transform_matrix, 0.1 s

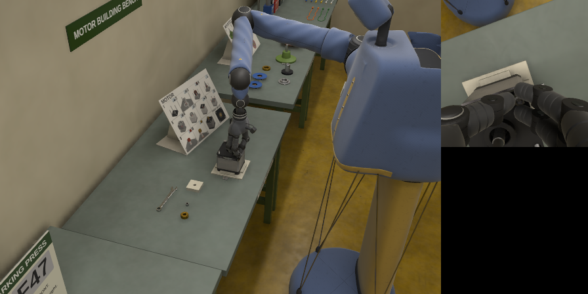R 572 -29 130, 1 0 -100, 55 84 1, 0, tips 0 -11 176, 15 9 178, -15 10 178. Base. Camera 417 1676 1319, 11 -82 -56, -99 -14 0
matrix: -0.835 0.550 0.006 0.572 0.550 0.835 0.003 -0.029 -0.003 0.006 -1.000 0.130; gripper: 0.000; thumb: 0.000 -0.011 0.176; index: 0.015 0.009 0.178; middle: -0.015 0.010 0.178
base: 0.000 0.000 0.000

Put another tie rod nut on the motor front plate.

matrix: -0.595 0.803 0.005 0.571 0.803 0.595 0.007 -0.028 0.002 0.008 -1.000 0.130; thumb: 0.000 -0.008 0.175; index: 0.015 0.008 0.177; middle: -0.015 0.008 0.177
